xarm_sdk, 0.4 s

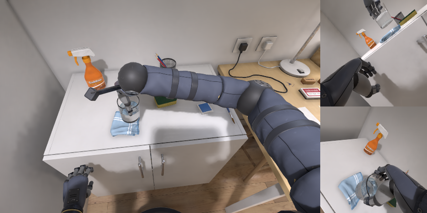R 515 71 898, -1 1 -100, 94 33 0, 70, tips 16 5 125, 21 88 126, 3 91 126, -12 88 122, -27 88 109. L 336 236 695, 56 3 -83, -83 -4 -56, 31, tips 15 -24 124, 21 -70 125, 4 -70 125, -13 -70 121, -28 -72 109. Camera 126 -8 1344, 63 -7 -77, -11 -99 0
right.set_servo_cartesian([514.9, 70.8, 897.9, -179.8, -0.4, 109.5])
right.set_gripper_position(616)
right.move_thumb(15.9, 5.2, 125.4)
right.move_index(20.6, 88.3, 125.8)
right.move_middle(3.5, 91.2, 125.7)
right.move_ring(-12.4, 87.8, 121.9)
right.move_little(-27.3, 87.9, 109.0)
left.set_servo_cartesian([335.5, 236.3, 695.1, -146.1, 0.2, -87.0])
left.set_gripper_position(271)
left.move_thumb(14.8, -24.3, 124.0)
left.move_index(21.0, -69.6, 125.3)
left.move_middle(3.6, -70.1, 125.3)
left.move_ring(-12.6, -70.3, 121.5)
left.move_little(-27.8, -72.3, 109.5)

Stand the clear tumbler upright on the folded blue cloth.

right.set_servo_cartesian([514.5, 93.2, 869.0, -179.9, -0.5, 109.9])
right.set_gripper_position(486)
right.move_thumb(13.9, 24.2, 124.4)
right.move_index(20.1, 76.8, 125.8)
right.move_middle(3.8, 83.0, 125.2)
right.move_ring(-12.2, 86.4, 121.9)
left.set_servo_cartesian([335.3, 235.9, 695.6, -146.0, 0.2, -87.0])
left.move_thumb(14.9, -24.0, 124.0)
left.move_middle(3.7, -70.2, 125.2)
left.move_ring(-12.6, -70.4, 121.4)
left.move_little(-27.9, -72.5, 109.5)
